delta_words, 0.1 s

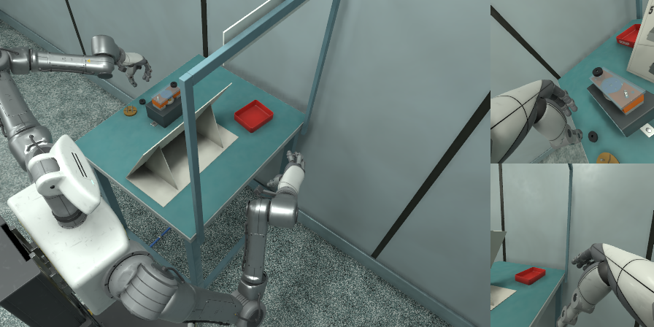R 164 1055 770, -21 70 68, 61 -45 65, 104, tips 9 -10 133, 25 112 135, 7 113 135, -11 113 131. L -365 1093 1213, 0 100 0, -66 0 -75, 36, tips 14 -25 134, 25 -77 135, 7 -77 135, -11 -44 71. Base. Camera 1220, 4 80 60, 100 -5 0

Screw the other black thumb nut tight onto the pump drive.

R right 0t500500500i500500500r500500500 L left 10 down 42 away 1 ccw 8 open 1t500500500r500500500 B500500500
